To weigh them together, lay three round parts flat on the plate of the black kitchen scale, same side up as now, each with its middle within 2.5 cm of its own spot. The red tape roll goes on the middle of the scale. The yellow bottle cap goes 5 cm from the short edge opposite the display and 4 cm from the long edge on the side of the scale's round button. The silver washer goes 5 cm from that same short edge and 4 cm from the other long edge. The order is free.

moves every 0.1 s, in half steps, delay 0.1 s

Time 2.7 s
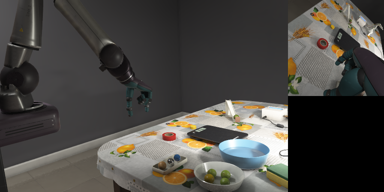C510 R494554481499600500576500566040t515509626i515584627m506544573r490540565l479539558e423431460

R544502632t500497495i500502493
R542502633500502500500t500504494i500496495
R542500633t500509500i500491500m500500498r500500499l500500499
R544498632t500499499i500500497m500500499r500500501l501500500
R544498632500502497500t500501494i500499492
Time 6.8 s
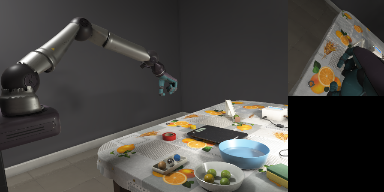C510 R527561573500600500577500563021t516522606i517572608m506544575r490540566l478539559e434472519

R500562497e503562503
R500556497e501560501
R499554499e501558501
R499552499e500556500
R499552499e500556500
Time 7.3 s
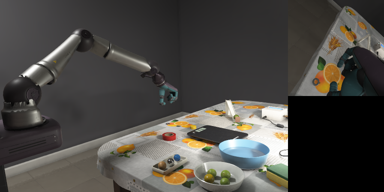C510 R527573573500600500577500563021t516522606i517572608m506544575r490540566l478539559e435484519

R500552497e500558500
R500550497e500558500
R500540497e499552499
R500524497e499536499
R499510499e500520500
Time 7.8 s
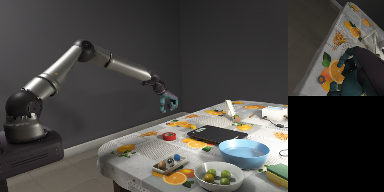C510 R527583573500600500578500563021t516522606i517572608m506544575r490540566l478539559e434496519

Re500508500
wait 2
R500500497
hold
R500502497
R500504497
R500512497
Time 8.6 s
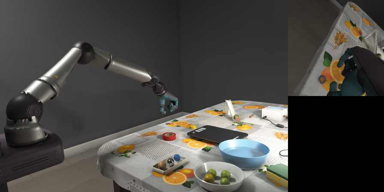C510 R527584573500600500577500563021t516522606i517572608m506544575r490540566l478539559e434497518

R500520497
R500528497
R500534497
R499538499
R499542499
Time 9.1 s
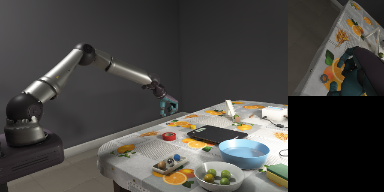C510 R527588573500600500577500563021t516522606i517572608m506544575r490540566l478539559e435499519

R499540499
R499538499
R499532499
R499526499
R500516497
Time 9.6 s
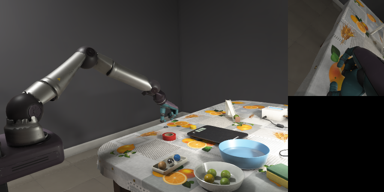C510 R527596573500600500577500563021t516522606i517572608m506544575r490540566l478539559e437502520

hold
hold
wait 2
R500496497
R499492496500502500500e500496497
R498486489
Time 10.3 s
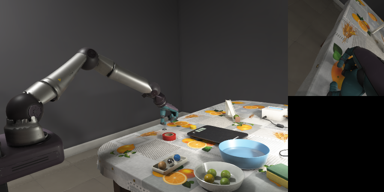C510 R527598573500600500578500563021t516522606i517572608m506544575r490540566l478539559e438503520

R494482481
R493482471500502500500
R491482464
R489486456500502500500
R488488451500502500500
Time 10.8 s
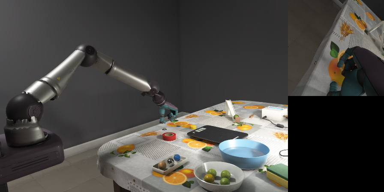C510 R526595569500600500578500562021t516522606i517572608m506544575r490540566l478539559e437498517

R486494447500504500500
R488498446
R486500444500504500500
R488502446
R486506450e511472468
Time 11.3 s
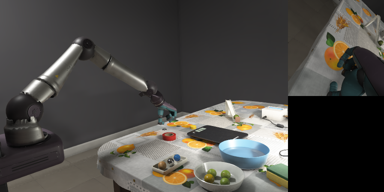C510 R523595558500600500580500560021t516522606i517572608m506544575r490540566l478539559e437491512

R487510454500502500500e515478469
R489514461e516484474
R491516470499502501500e515490481
R494516481e512498489
R498514489500502500500
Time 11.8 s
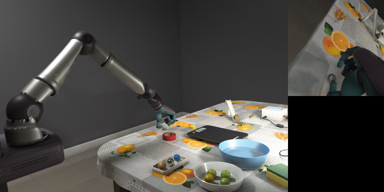C510 R521597551500600500580500559021t516522606i517572608m506544575r490540566l478539559e439487507

hold
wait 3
R499500499
hold
R499502499
hold
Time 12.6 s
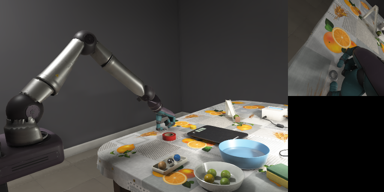C510 R521599550500600500581500559021t516522606i517572608m506544575r490540566l478539559e440487506

R500502497
R500502497
R499504499
hold
R499504499
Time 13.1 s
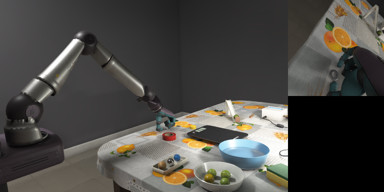C510 R521599550500600500581500559021t516522606i517572607m506544575r490540566l478539559e441487506

hold
Ri499501501
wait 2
Rt501505500i501496501
hold
R499502499
R497500497i500495500
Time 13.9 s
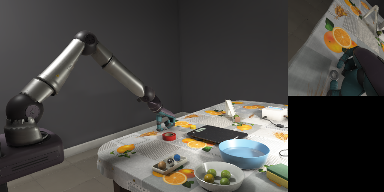C510 R521600550501600500581499559015t517526606i518569607m506544575r490540566l478539559e441488505

Rt500501500
R497502497t499497500i500496500
Ri500496500
Ri501496501
Ri500496501
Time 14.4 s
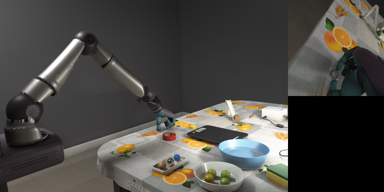C510 R521600550500600500581500559014t517525606i518563607m506544575r490540566l478539559e441488506

Ri500496501
Ri500496500
Ri500495500
R499500499
Ri500496500
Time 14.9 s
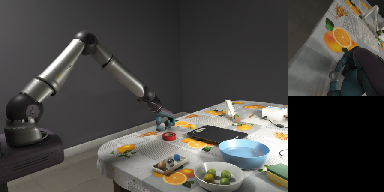C510 R521600550500600500581500559012t516523606i518558607m506544575r490540566l478539559e441487506

Rt501501500i500499500
R499502499t501504499i501498499m500500498r500500498l501500499
Rt501505499m500500497r500500497l501500497
hold
R499502499i500496498m500500497r500500497
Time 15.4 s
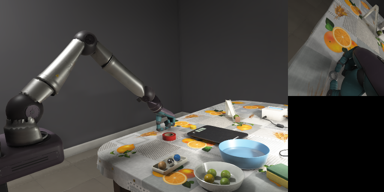C510 R521599550500600500581500559011t517525607i519559608m506544572r490540564l479539558e441488506

Rt499502499m500500497r500500497l500500498
Rm500500497l500500498
R500500497m500500497r500500497l500501498
hold
Rm500500497r500501498l500501498
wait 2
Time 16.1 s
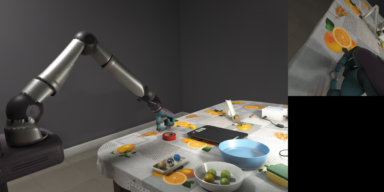C510 R521599550500600500581500559011t517526607i518559608m506544567r490540559l479540553e441488506

R500494497m500501498r499501499l500501499
R500486497
R500478497
R500474497500500500500t499500498i501496498m500500501r500501500
R499472499t499500499m500499502r500500501l501499501
R499472501m500499503r500500502l501499502
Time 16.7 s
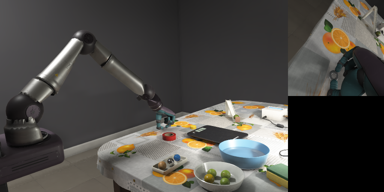C510 R521597550500600500581500559011t517526607i518559608m506545564r490541558l478541552e439486506

R500472500
R499472499i500497499
R499474499
R499476499
R499482499
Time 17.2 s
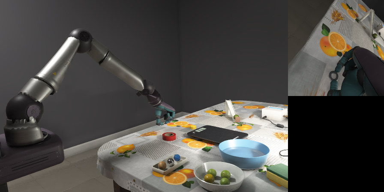C510 R521592550500600500581500559011t516525607i518558608m506544567r490541560l479540554e436485507

hold
hold
R500498497
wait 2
R502496496
R504494496
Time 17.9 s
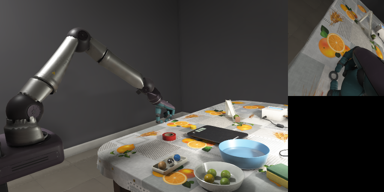C510 R521590550500600500581500559011t516525607i518558608m506544567r490541560l479540554e434484507

R507492493500502500500
R513490491
R517490486501504499500
R525490482501504499500
R532490478501506499500
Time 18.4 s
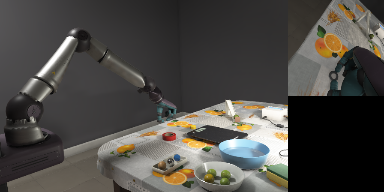C510 R523588549500600500582500557011t516525607i518558608m506544567r490541560l479540554e435484507

R539490477501506499500e520508495
R542490475501506499500e521510494
R546490470500508497500e524510494
R549490471500508497500
R553490469500508497500
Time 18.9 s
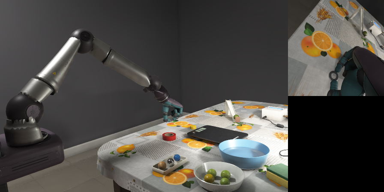C510 R531587544501600500584499554011t516525607i518558608m506544567r490541560l479540554e438485506

R556492467503508497500
R558492465503510497500
R561494462503510497500
R561496462502510496500
R565496461502510496500
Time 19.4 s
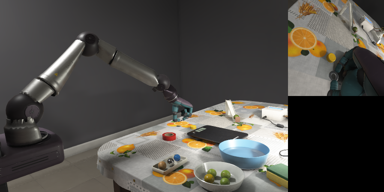C510 R544585537503600501588496548011t516525607i518558608m506544567r490541560l479540554e445490505

R564496460502512496500
R565496458502512496500e537530490
R565498458502512496500e539530489
R569498457502512496500
R571498459502510496500
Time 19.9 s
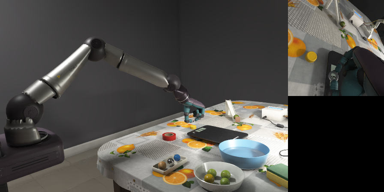C510 R556585530506600502591494541011t516525607i518558608m506544567r490541560l479540554e450494503

R569498460503510497500
R568500461503510497500
R566502463502512496500
R566504463502512496500
R563506465502510496500
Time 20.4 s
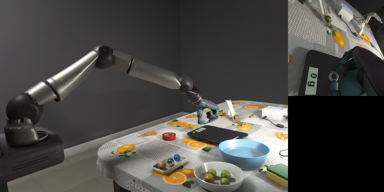C510 R570585522508600502594492534011t516525607i518558608m506544567r490541560l479540554e458502501

R561506465502510496500
R558506468503510497500
R555506468502510496500
R552508471501508499500e538550470
R548510472500508497500
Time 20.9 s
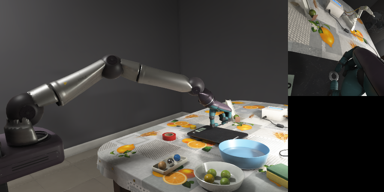C510 R582587515510599503596490528011t516525607i518558608m506544567r490541560l479540554e466512498

R545510475500508497500
R542512477
R536512480503506497500
R532514481503506497500
R523514487
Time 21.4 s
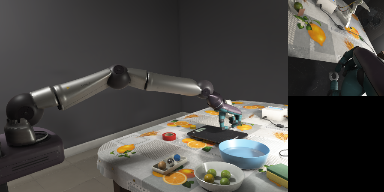C510 R591589510511599503597489523011t516525607i518558608m506544567r490541560l479540554e472522492

R517514489501504499500
R510512493
R504508496
R502504496
hold
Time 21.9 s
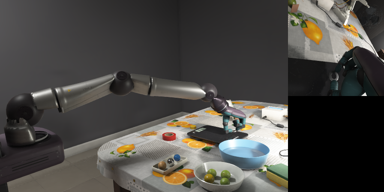C510 R594592509512599503597488521011t516525607i518558608m506544567r490541560l479540554e475528489

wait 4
R497498500
R496498501
hold
hold
hold
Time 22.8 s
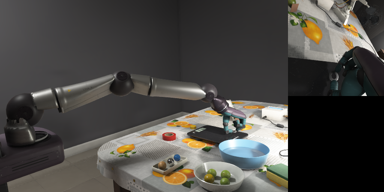C510 R594592509512599503597488521011t516525607i518558608m506544567r490541560l479540554e475528489

R497498500
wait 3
R497500500
hold
R497502500
R497502500
R497504500
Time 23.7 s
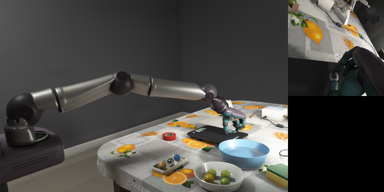C510 R594593509512599503597488521011t516525607i518558608m506544567r490541560l479540554e475528489

hold
R497504500
hold
R497504500
hold
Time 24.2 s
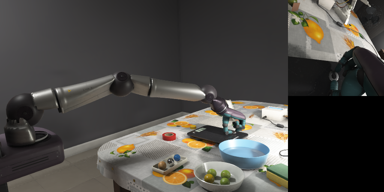C510 R594594509512599503597488521011t516525607i518558608m506544567r490541560l479540554e475529490

R497504500
hold
R497504500
hold
hold
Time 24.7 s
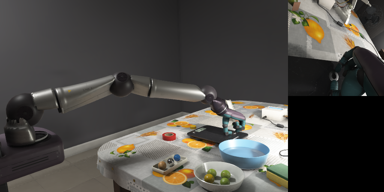C510 R594594509512599503597488521011t516525607i518558608m506544567r490541560l479540554e475529490

R499498499
hold
hold
hold
hold
